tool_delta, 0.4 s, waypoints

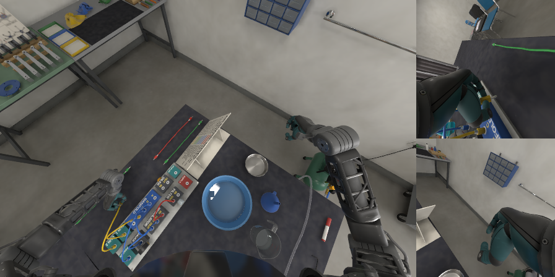R 348 565 253, -16 99 4, 24 0 97, 12, tips 17 28 107, 17 66 107, 7 44 74, -10 41 66. L -481 857 -63, 30 89 -35, 76 -1 65, 2, tips 18 -34 106, 19 -58 108, 6 -44 63, -10 -43 56. Base. Head 0 69. Camera 955, 0 93 36, 100 0 0

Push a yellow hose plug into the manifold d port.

R500500500500500500499t500500500i500500500m500500500r500500499 L437493529479466470498t502484490i502517489m500500500r500500500 B500500500
